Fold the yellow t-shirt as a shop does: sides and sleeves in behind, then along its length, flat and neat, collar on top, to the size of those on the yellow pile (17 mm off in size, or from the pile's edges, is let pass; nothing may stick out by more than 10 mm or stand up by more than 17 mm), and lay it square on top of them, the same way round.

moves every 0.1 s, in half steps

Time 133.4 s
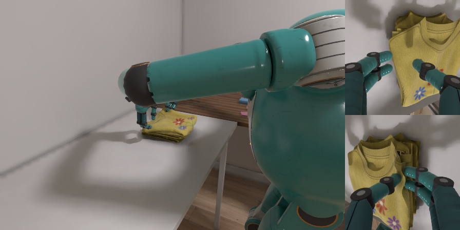C522 R496598504473587458538549578002t500490646i512509647m488509647e584530523 L477595457514590541545458579030t500524645i512476647m488477646e488532362

Rt500505500i500494500m500494500
Rt500502499i500493499m500493499
Ri500493499m500492499
Rt500508496i500494497m500492496
Rt500518492i500488494m500487493
Rt500526486i500482490m500481489
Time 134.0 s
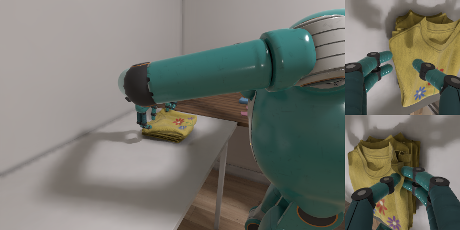C522 R496598504473587458538549578000t500489647i512506647m488506648e584531523 L477595457514590541545458579030t500524645i512477647m488477646e488532362

Rt500528485i500481490m500479489
Ri500481490m500479489
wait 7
L499502507495500503500t500501500i500499499m500499500
R499500498498500501500 L496502513491500505500t500502500i500498499m500498500
R499498498 L496500518489498508500
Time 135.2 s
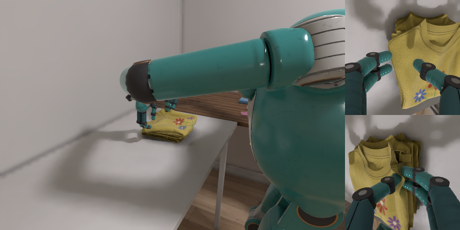C522 R496598504473586458538550578000t500491646i512506647m488506648e584531523 L477595459512592537546462581033t500525645i512476646m488476646e488532365

L496500518487498509500t500503500i500497500m500497500
R501498497 L494502519487498509500
R501498497499500503500 L495502521487498509500t500502500i500498500m500497500
L492504520488498511500
R500498500 L492504520487500509500t500501500i500498500
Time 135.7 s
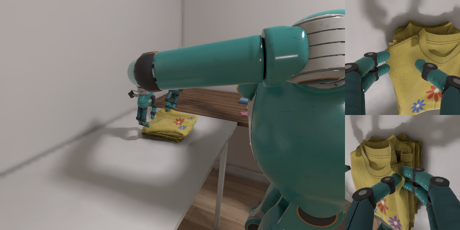C522 R496598504472586457537551578000t500491646i512506647m488506648e585531524 L475596464502597525547477585038t500528645i512473646m488472646e491528376

R499498498498500501500 L493506517489500508500
R499498498 L493506513490498507500
R501498497 L493510508491498505500
L495514507493500504500
R499498498499500503500 L497518506493500504500
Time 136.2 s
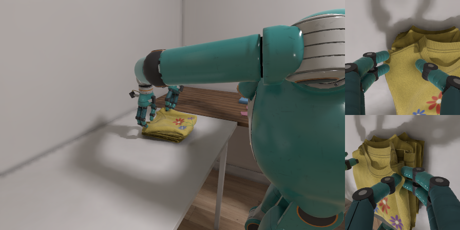C522 R496597503471585457537552577000t500491646i512505647m488506648e585531524 L474599466498598517548486587040t500529645i512472646m488472646e495528386

R499498498 L497518506495498503500
L497518506496498502500
R499498498 L496516505
R498498496498500501500 L498510501t500497500i500503500m500503500
R497498495 L498504496503500501500t500498500
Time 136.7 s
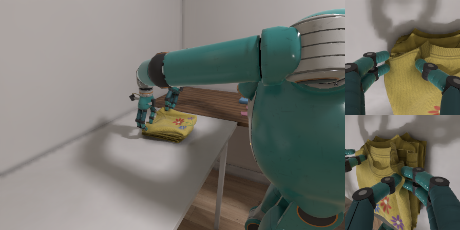C522 R495597502470585456536553577000t500491646i512505647m488506648e586531524 L473603468496599515547489588038t500528645i512473646m488473646e498530390

R496498493 L499500494504502498500t500496499m500504499
R496496493499500503500 L497500495505502497500t500490497i500508498m500508498
R496496493 L498500496505500497500t500484495i500512497m500512497
R496498493498500501500 L498500496505500497500t500483494i500514496m500514496
R495498491 L498498496505500497500t500487496i500511497m500512497
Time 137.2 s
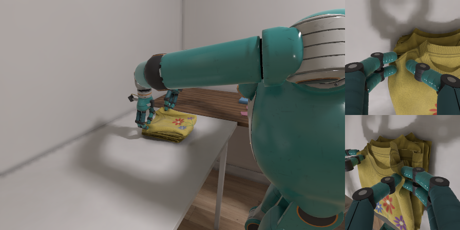C522 R494596500469584455536554576000t500491646i512505647m488506648e586531524 L472603466499598519547484587008t500511640i512486643m488486643e496530386

R497498490498500501500 L498500496505500497500t500494499i500507499m500507499
R497498490499498503500 L498500496505500497500t500499502i500502501m500503501
R496498493 L498500496504502498500t500502503i500500502m500500502
R496498493498500501500 L498498496504502498500t500502503i500499502
R497498495 L498498496504500498500t500503502i500499501m500499501
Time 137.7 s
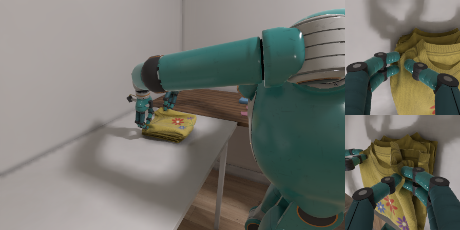C522 R493595498468583454535555576000t500491646i512505647m488506648e585531524 L472602465501597523548479585007t500511643i512488645m488488645e494531383

R498500496 Li500499501
Lt500502501i500499501
Lt500502501i500498501m500499501
Lt500502501
Lt500502501m500499501
hold
Lm500499500
L498500501505500497500t500501500i500499500
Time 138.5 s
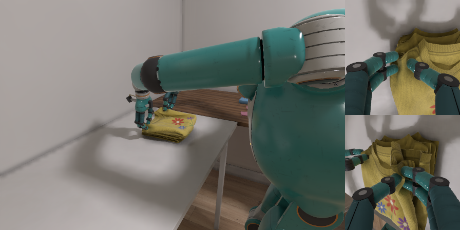C522 R493595498468583454534555576000t500491646i512505647m488506648e585531524 L472602465501597524547478585012t500515645i512486646m488486646e494531382

L498498501511502494500t500502500i500498500m500498500
L499498498514502493500t500506501i500494501m500494501
L499498498514502493500t500503501i500497501m500497501
L500498500511502494500t500506500i500494500m500494500
L501500502505500497500t500502500i500498500m500498500
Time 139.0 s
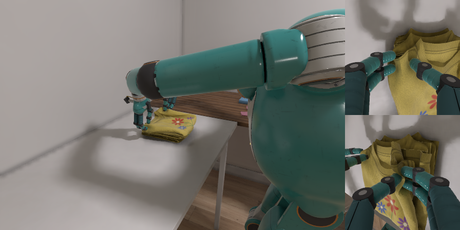C522 R493595498468583454534555576000t500491646i512505647m488506648e585531524 L471602465507594534547467582022t500520645i512481647m488481647e492533377

L503500505t500506500i500495500m500494500
L503500505498500501500t500502500i500498500m500498500
L504498507495500503500t500506500i500494500m500494500
L504500507493500504500t500501500i500498500m500498500
L504500507491498505500t500506500i500494500m500494500
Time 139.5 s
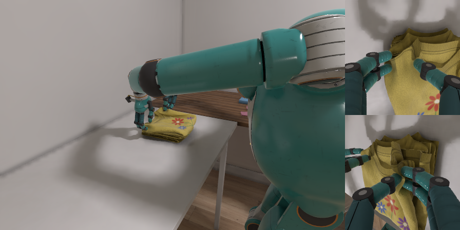C522 R493595498468583454535555576000t500491646i512505647m488506648e585531524 L472602467505595531547471583033t500526645i512476647m488476647e493533379

L504500507489498506500t500504500
L503498505491500505500
L501500502
hold
hold
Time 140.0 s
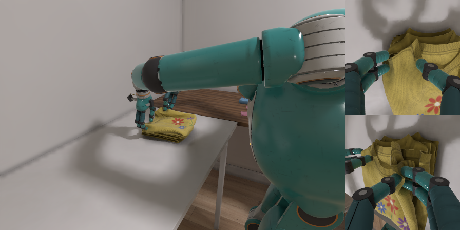C522 R493595498468583454535555576000t500491646i512505647m488506648e585531524 L473602468503597526547476585041t500530645i512472647m488472647e494531383

R499498498 L500502500493498504500t500499500i500501500m500501500
R501498497 L501504502486498507500t500499500i500501500
R501500497499500503500 L501504502482498509500t500496499i500503499m500503499
R501500497 L501506502482498509500t500497500i500503500m500503500
R500500496 L501506502482498509500t500496499i500503499m500503499
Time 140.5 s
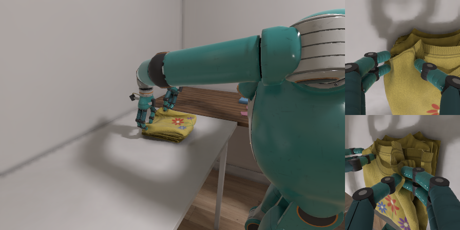C522 R493595497467582454534556576000t500491646i512505647m488506648e586531524 L473603468496599513547490588035t500526645i512474646m488474646e498530390

R500500496 L500504500484498508500t500498500i500502500m500502500
R500500496 L499502498t500495499i500504499m500504499
R499500494 Lt500488497i500509498m500509498
L498502496t500480493i500515496m500515496
R499500494498500501500 L498502496t500480492i500515495m500516495
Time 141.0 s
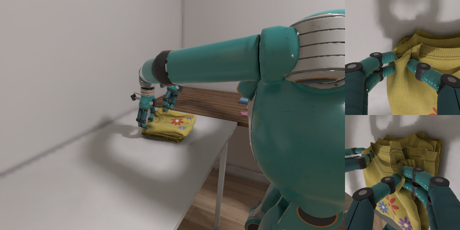C522 R493595496467582454534556576000t500491646i512505647m488506648e586531524 L472603467493599508547497588011t500512641i512485644m488484644e500529394

R499498494 L498500496t500486495i500512497m500513497
R499498494 L498500496502500499500t500495499i500506499m500508498
R499498494 L498500496t500498501i500503501m500505500
R499500494 L500502496504500498500t500498501
R499500494499500503500 L500502496t500498501
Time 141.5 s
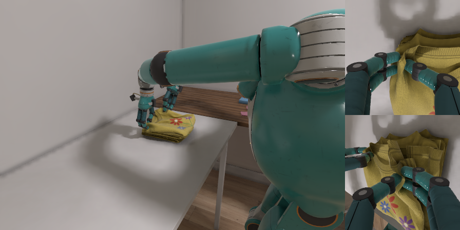C522 R493595494467582453534557575000t500491646i512505647m488506648e585531524 L472603466493599509547495588005t500510642i512489644m488487645e499529392

R499500494 L497502495504500498500t500497500m500505499
R500500496 L495500496504500498500
R500498496 L497500495505502497500t500495499i500504500m500506499
R500498496 L497500495505502497500t500494498i500505499m500507498
R500498496 L495500494505500497500t500491496i500507498m500509497
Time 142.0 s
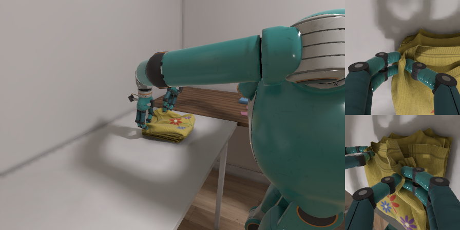C522 R493595493466581453533557575000t500491646i512505647m488506648e586531524 L471603465496599514547490588004t500510643i512490645m488489645e497529388

R500500496498498501500 L497500495507500496500t500488495i500509496m500511496
R500500496 L498498496507500496500t500486493i500511495m500512495
R498500496 L498498496509500495500t500484492i500513495m500514494
R498498496 L498498496509502495500t500483492m500515494
R498500496 L498498496509502495500t500483491i500513494
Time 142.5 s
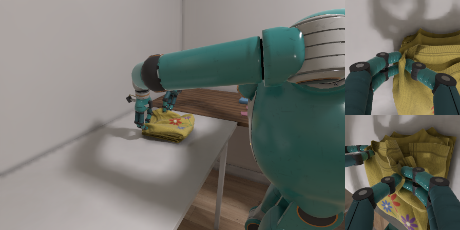C522 R493594492466581452532558575000t500491646i512505647m488506648e586532524 L471603464500598521547482586002t500509643i512491645m488490645e494530383

R500500496 L499498498509502495500t500482491i500514494
L498498496505500497500m500515493
R500500500
hold
Lm500516493
hold
L500500500502500499500
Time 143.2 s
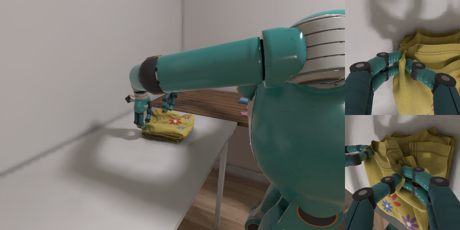C522 R492594491466581452532558575000t500491646i512505647m488506648e586532524 L471602464501597524547478585002t500510644i512491645m488490645e493531380

R504498503499500503500 L502494499504500500500t500481490
R507496505498500505500 L504488498509500500500
R513494507498500505500 L505484497511502499500
R514496509501500506500 L507484496512502498500
R514494509499500507500 L507482496515502499500
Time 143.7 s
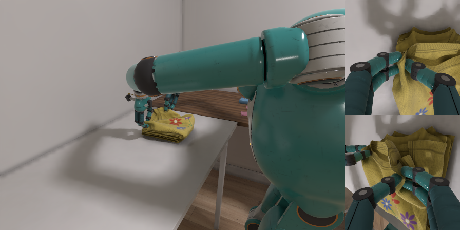C522 R495593493463579452530559575000t500491646i512505647m488506648e590532526 L472599464502595532548471583002t500509644i512491645m488490645e491531374

R515492508499500507500 L511480494517502498500
R514492506499500507500 L512480496517502498500
R514490506500500509500 L514480497518504500500i500514494
R516490505500498509500 L514480497518504500500
R516490505501498506500 L513480495515502499500
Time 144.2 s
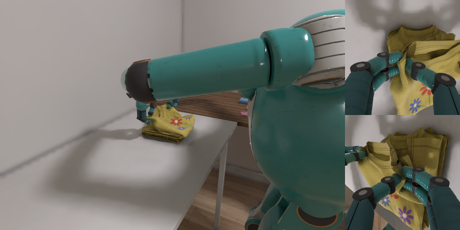C522 R498591494457576452525561575000t500491646i512505647m488506648e597531529 L475593463504588547550458576001t500509644i512492645m488490645e488531363

R514490502501500506500 L514482497513502500500
R513488502501500506500 L514484497513504500500
R512492501501500506500 L513488495513504500500
R509492500501500506500 L512488498511502499500
hold
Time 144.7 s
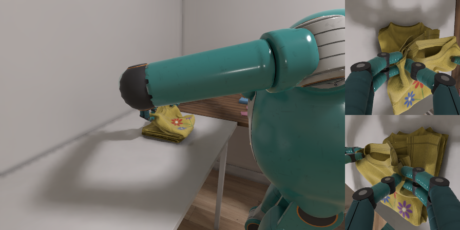C522 R501588495453574453522562576000t500491646i512505647m488506648e602530531 L479589462505583556551450570001t500509644i512492645m488491645e487532356

R501498502
hold
hold
hold
R497504499499500498500 L497504499496500502500
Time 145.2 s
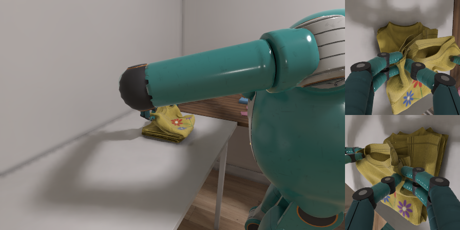C522 R502588495452574453521562576000t500491646i512505647m488506648e603530531 L479589462505582557551449569001t500509644i512492645m488491645e487532356

R495506498500500496500 L491508500494498501500
R493508499499500494500 L485512501490498498500
R490510498498500492500 L483516502486498498500
R487512498498500492500 L483516502485498501500
R487510498498500492500 L484516504485496501500
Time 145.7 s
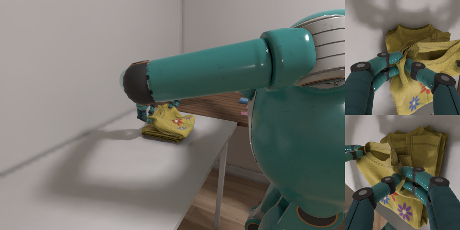C522 R500590495457576452525562575000t500491646i512505647m488506648e598531529 L476592462505587548550456575001t500509644i512492645m488491645e488531362

R487510496500500491500 L484518504485496501500
R487510496501500493500 L487520505482498500500
R486512494501502493500 L487522505482498500500
R487512496501502493500 L489520506483496502500
R488510495501500493500 L491520505485498501500
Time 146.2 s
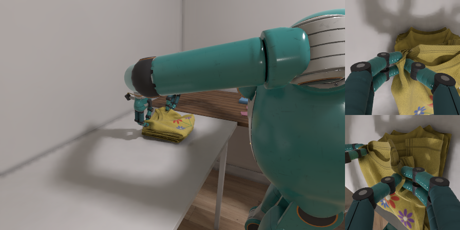C522 R496593493462579452529560575000t500491646i512505647m488506648e591532527 L472598463503594534548469582000t500509644i512492645m488491645e490531372

R491508496 L491520505485498501500
R493508495500500496500 L493518504488498502500
R494506497500502496500 L497514504492498502500t500484491i500512494m500513494
L500510500499500498500t500487494i500509496m500511496
R497500499502500499500 L498502501507502496500t500489495i500508497m500509496
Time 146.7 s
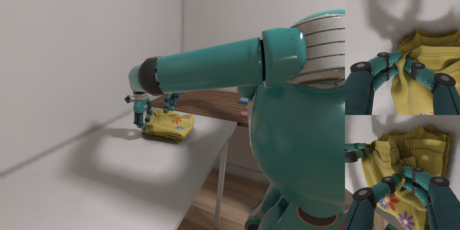C522 R494595492465580452532558574000t500491646i512505647m488506648e588532525 L471602464503596527547475584001t500509644i512491645m488490646e493531379

L498500501511502494500t500493497i500505498m500506498
L501500502511500494500t500502500i500498500m500499500
L502498504511500494500t500508502i500493501m500494501
L503498505509502495500i500493501m500494501
L503498505507502496500t500511501i500491501m500491500
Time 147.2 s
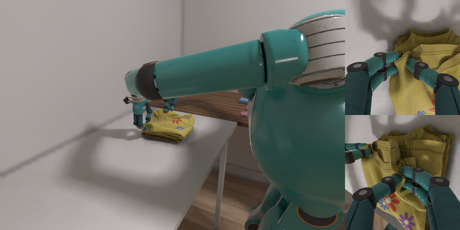C522 R494595492465581452532558575000t500491646i512505647m488506648e587532525 L471602465508593535547465581013t500516645i512486646m488485647e492534376

L503498505507500496500t500506501i500495501m500494500
Lt500503500m500497500
Li500499500
hold
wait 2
L499502498506500499500t500498499i500502499m500502499
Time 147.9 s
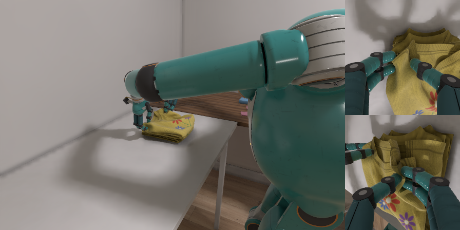C522 R494595492465581452532558575000t500491646i512505647m488506648e587532525 L471601466509592538546463580021t500520646i512482647m488481647e492534375

L498504496511502499500t500494498i500505499m500504499
L496502493512502501500t500490497i500508498m500507498
L497498495t500488496i500509497m500508497
L497498495504500503500i500507498m500507498
L498498496500500504500t500497499i500503499m500504499
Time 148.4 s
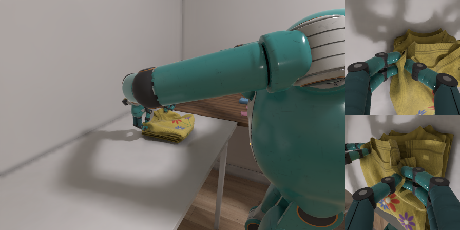C522 R494595492465581452532558575000t500491646i512505647m488506648e587532525 L471602464509589544548457577003t500510642i512490644m488488644e491536369

L495498496495498507500t500501501i500500501m500501501
L495496496491498509500t500502502i500499501m500500501
L498496496491498509500t500503501i500498501m500499501
L499496498491498509500t500502501i500499501
L498494501491498509500
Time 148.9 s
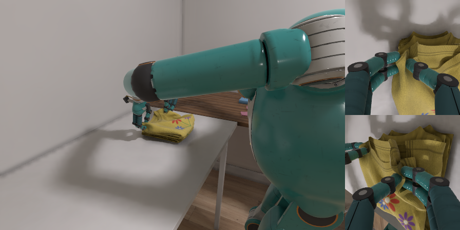C522 R494595492465581452532558575000t500491646i512505647m488506648e587532525 L470601463500593538549467581008t500513644i512488646m488488646e490533370

L500496500490498507500t500501501i500499501m500499501
L500496500489498510500t500501501
L503496501491498509500
L503496501494498505500
L500498500
